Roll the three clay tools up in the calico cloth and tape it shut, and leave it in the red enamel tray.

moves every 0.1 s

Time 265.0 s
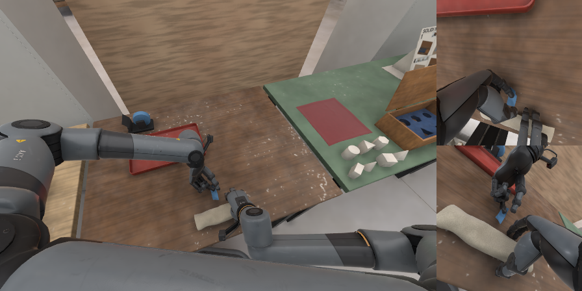C554 R517663296502600499477502597074t517501624i528592625m506591625r487541566e609593255 L498656314567553448560420495010t517472624i525435625m506456575r487460566e408568302 E506554

R500503499
hold
hold
Rt500504500i500496500m500494500
R500501499t500510500i499491500m500489500
Rt500511500i499490500m500488500
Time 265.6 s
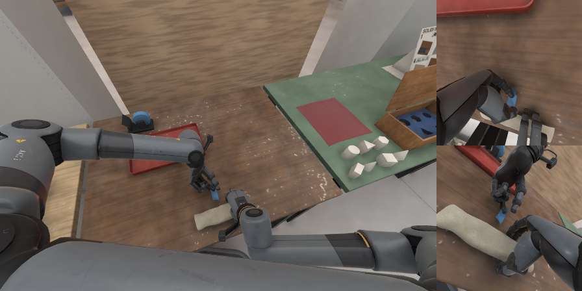C554 R516663296502600499477501597063t517507624i527586625m506586625r487541566e609594255 L498657314567553448560420495010t517472624i525435625m506456575r487460566e408568302 E506554

R501501499t500510500i499490500m500488500 Li500500501
Rt500509500i499489500m500488500
Rt500509500i499488500m500489500
Rt500509500i499494500m500495500
Rt500499500m500499500
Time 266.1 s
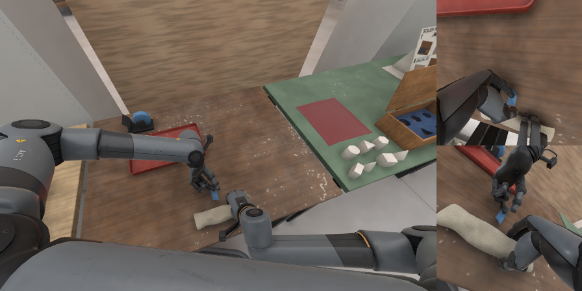C554 R517663295501600499477501597041t517516624i526573625m506574625r487541566e609594255 L498656314567553448560420495010t517472624i525435626m506456575r487460566e408568302 E506554

Rt500505499i500495499m500496499r500500499 Li500500499
Rt501510498i499493498m500493498r500500497
Rt501512498i499492498m500493498
Rr500500497
Rm500495499r500500497
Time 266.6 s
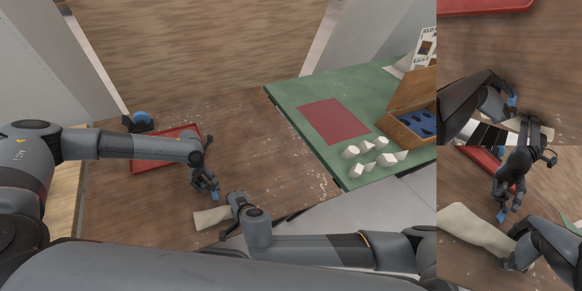C554 R517663295501600499477502597038t516516624i526571624m506571624r487541563e609594255 L498656314567553448560420495010t517472624i525435625m506456575r487460566e408568302 E506554

hold
Rr500500497
Rr500500497
hold
Rm500495499r500501497
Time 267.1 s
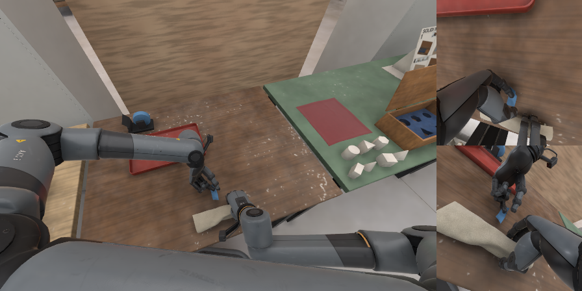C554 R517663295501600499477502597038t516516624i526571624m506571624r487541559e609594255 L498656314567553448560420495010t517472624i525435625m506456575r487460566e408568302 E506554

hold
hold
Rr500501499
hold
Rr500501499
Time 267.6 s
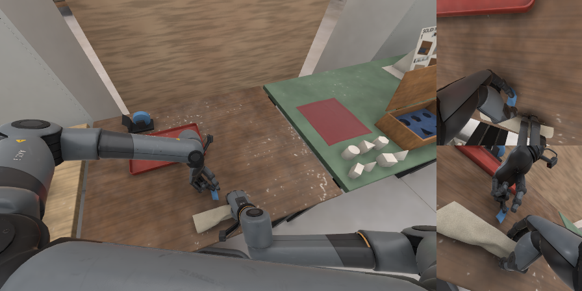C554 R517663295501600499477502597038t516516624i526571624m506571624r486542557e609594255 L498656314567553448560420495010t517472624i525435625m506456575r487460566e408568302 E506554

hold
R500499500
R500496500 Li500500501
R500494500
R500494500
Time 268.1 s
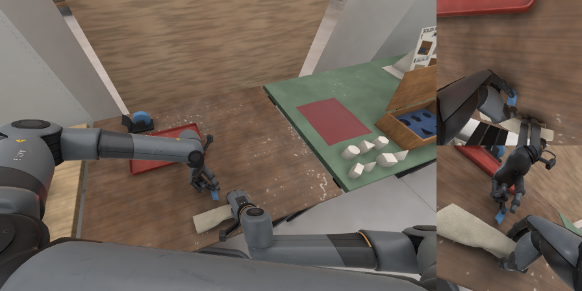C554 R517662295502600498477502597038t516516624i526571624m506571624r486543556e609593255 L498656314567553448560420495010t517472624i525435626m506456575r487460566e408568302 E506554

R499493500
R499492500
R499492500 Li500500499
R499492500
R500493500
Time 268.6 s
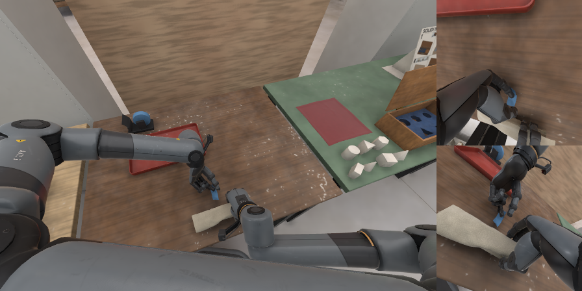C554 R516658295502600499477502597038t516516624i526571624m506571624r486543556e610593255 L498656314567553448560420495010t517472624i525436625m506456575r487460566e408568302 E506554

R501494501
R501496501
R500498500
hold
hold
R500498499 L501500496
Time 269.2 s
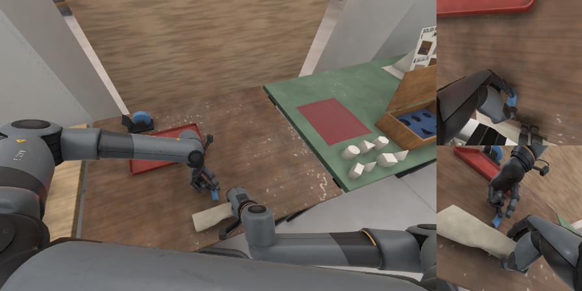C554 R517656295502600499477502597038t516516624i526571624m506571624r486543556e610592255 L498656314567553448560420495010t517472624i525435625m506456575r487460566e408568302 E506554

R501496499 L502500492501500499500
L501499490501500498500
R500499500 L501499490
L502499489500500499500
L503500489500500498500
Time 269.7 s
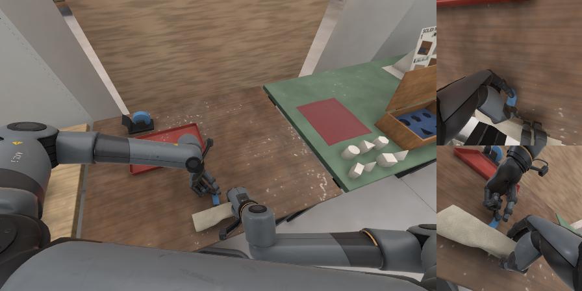C554 R517655295502600499477502597038t516516624i526571624m506571624r486543556e610592255 L499656309568552448558419495010t517472624i525435625m506456575r487460566e406568301 E506554

L502500489
L502500489500500499500
L502500489500500499500i500500501
L501500489501500498500
L501500489
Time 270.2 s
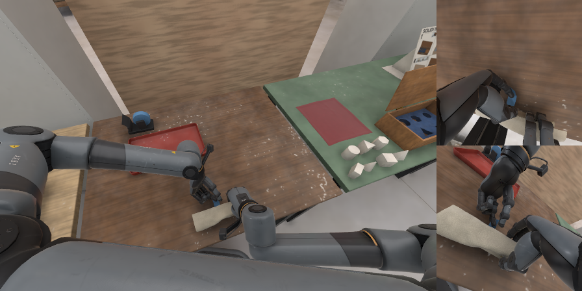C554 R517655295502600499477502597038t516516624i526571624m506571624r486543556e610592255 L500656302569550449556417494010t517472624i525435625m506456575r487460566e404569298 E506554

L501500491
L501500495
Li500500499
L500500500
R500500500
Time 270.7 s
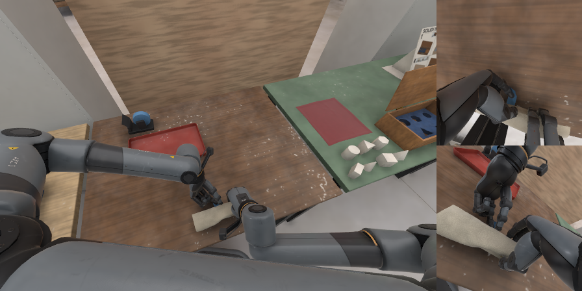C554 R517655295502600499477502597038t516516624i526571624m506571624r486543556e610592255 L500656300570550449555417494010t517472624i525435625m506456575r487460566e403570298 E506554

hold
R500501500
R500503500
R500505500
R500507500e499500502
R499509499
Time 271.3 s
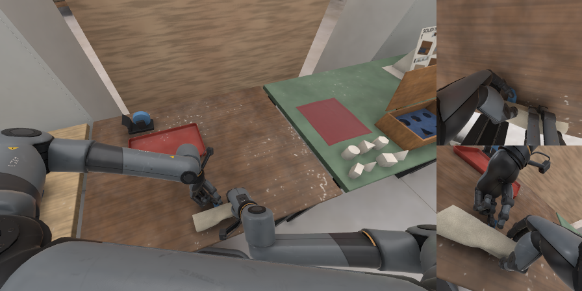C554 R517658295502600498477502597038t516516624i526571624m506571624r486543556e610592255 L500656300570550449555417494010t517472624i525435625m506456575r487460566e403570298 E506554

R499509499
R501509499
R501508500
R500506500500500501500
R500504500
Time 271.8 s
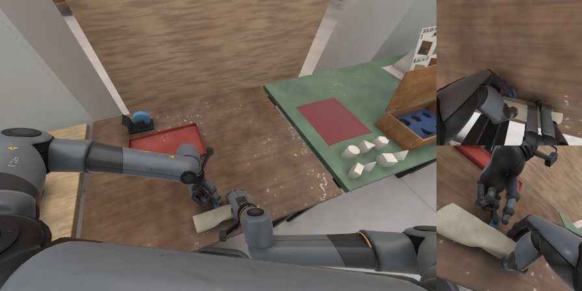C554 R517662295501600498477502597038t516516624i526571624m506571625r486543556e609593255 L500656300570550449555417494010t517472624i525435625m506456575r487460566e403570298 E506554

R501503500
R500502500
hold
Li500500501
R500501500
Li500501500
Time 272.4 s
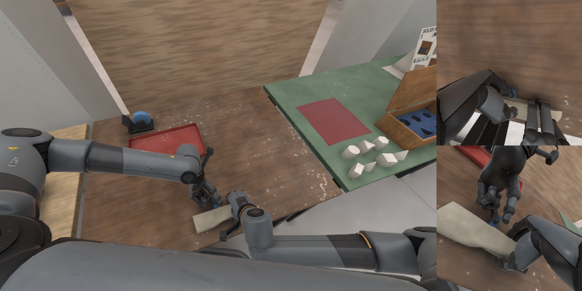C554 R517663295501600499477502597038t516516624i526571624m506571625r486543556e609593254 L500656300570550449555417494011t517472624i525435626m506456575r487460566e403570298 E506554

hold
hold
hold
hold
Rt501511499i500495500m500496499r500500501
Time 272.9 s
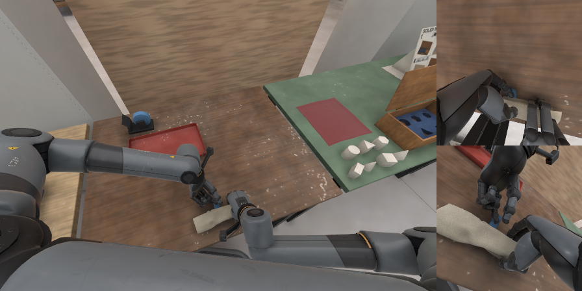C554 R517663295501600498477502597038t516516624i526570624m506571624r486543556e609593254 L500656300570550449555417494010t517472624i525436625m506456575r487460566e403570298 E506554

Rt501503500i500503501m500504500r500499504
R500500500t500493500i501513500m500513500r500499505
R500499500t500489500i502516500m500515500r500497507
Rt500488500i502516499m500514500r500498507
R500499500t500493500i501508500m500507500r500499505
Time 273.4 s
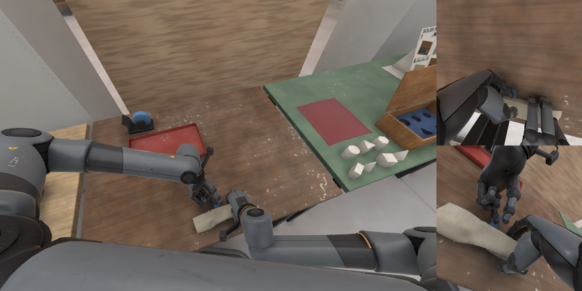C554 R517663295501600498477502597061t517508624i527586625m506586625r487540564e609593254 L500656300570550449555417494010t517472624i525436625m506456575r487460566e403570298 E506554

Rr500500503
Ri500499500
Ri500499500
hold
R500499500
R501496500 Li500499500
R502492499
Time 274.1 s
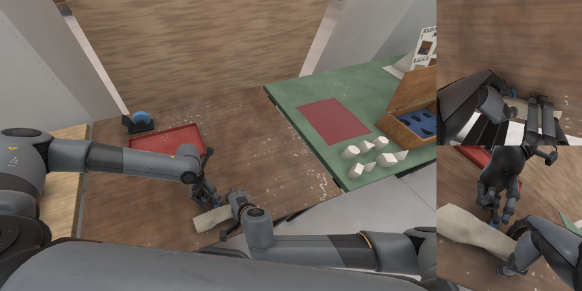C554 R517662295501600498477502597067t517505624i527588625m506588625r487540566e610593254 L500656300570550449555417494010t517472624i525436625m506456575r487460566e403570298 E506554

R501489497
R500488496
R500488493
R501490491501500500500e504496498 Li500501500
R502493489e504497497
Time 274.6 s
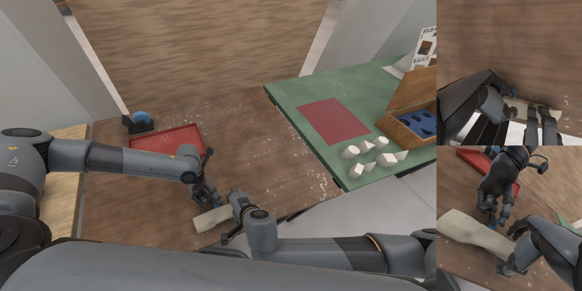C554 R518656292501600499477501597067t517505624i527588625m506588625r487540566e611591253 L500656300570550449555417494010t517472624i525435625m506456575r487460566e403570298 E506554

R502496487e503498494
R503499487e503499493
R503502489
R502506492501500500500
R501508495
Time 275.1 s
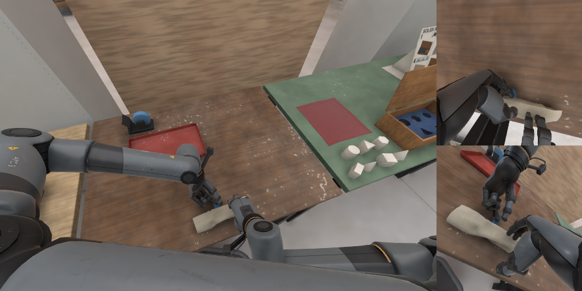C554 R519656286501600500477500597067t517505624i527588625m506588625r487540566e613591250 L500656300570550449555417494010t517472624i525436625m506456575r487460566e403570298 E506554

R501507498
R500505500
R500503501
R500502500
hold
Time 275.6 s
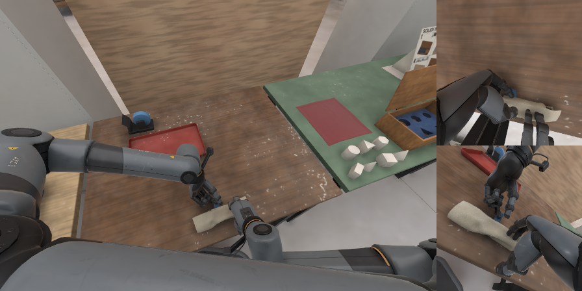C554 R519659286501600501477500597067t517505624i527588625m506588625r487540566e613592249 L500656300570550449555417494010t517472624i525436625m506456575r487460566e403570298 E506554

hold
Li500499500
hold
L500500500501500500500
L500499498505500501500
Rm500499500 L501498496509500502500i500501500
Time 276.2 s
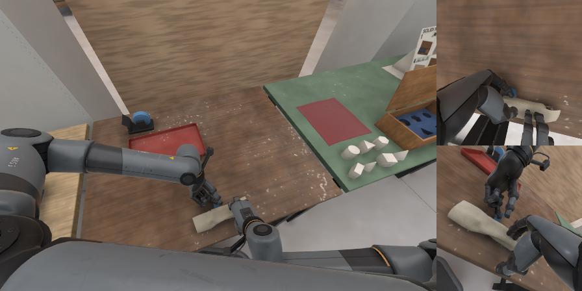C554 R519659286501600501477500597067t517505624i527588625m506588625r487540566e613592249 L500656300569552450556417491011t517472624i525435625m506456575r487460566e403569297 E506554

L501497494510500503500
L502496492511500503500e498498499
L503496491511500503500
L503496491511500502500
L503497490511500502500
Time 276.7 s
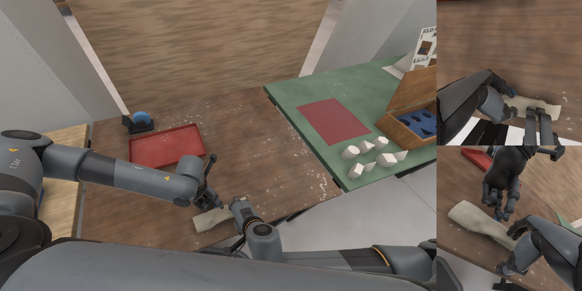C554 R519659286501600501477500597067t517505624i527588625m506588625r487540566e613592249 L501655296566565462560424475010t517472624i525435625m506456575r487460566e402570296 E506554

L502498490510499503500e499513492
L501499494506499502500e499511493
hold
L500500501501500500500
hold
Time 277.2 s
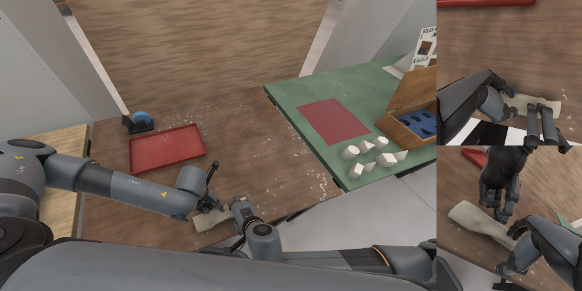C554 R519659286501600501477500597067t517505624i527588625m506588625r487540566e613592249 L502654294565570470562429468010t517472624i525435625m506456575r487460566e401574294 E506554

hold
L500500499
hold
Rm500501500 L501499497498500499500
L502497495497500499500e498504496
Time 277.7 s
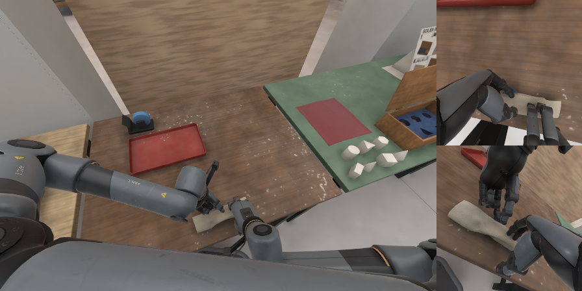C554 R519659286501600501477500597067t517505624i527588625m506588625r487540566e613592249 L502654293565569469562428468010t517472624i525435625m506456575r487460566e401574294 E506554

L502497494497500499500e498507494
L502498493497500499500e499507495
L503498493497500499500e500504497
L502499493497500499500e501502498
Rm500499500 L502501494497500499500
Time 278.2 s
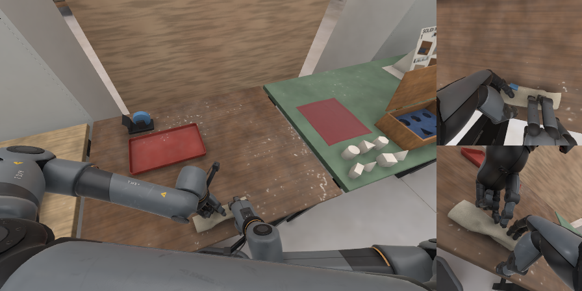C554 R519659286501600501477500597067t517505624i527588625m506589624r487540566e613592249 L503653290566566465561425473010t517472624i525435625m506456575r487460566e401576292 E506554

L501502494497500499500
L501501496
hold
hold
hold
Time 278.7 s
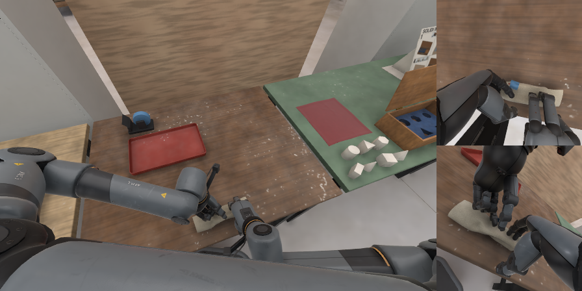C554 R519659286501600501477500597067t517505624i527588625m506588624r487540566e613592249 L504653288567565463560424475010t517472624i525436625m506456575r487460566e401577291 E506554

L501501498498500500500
L501501496496500499500i500499500
L502500494496501499500
L502499493496500499500
L502499493495500499500
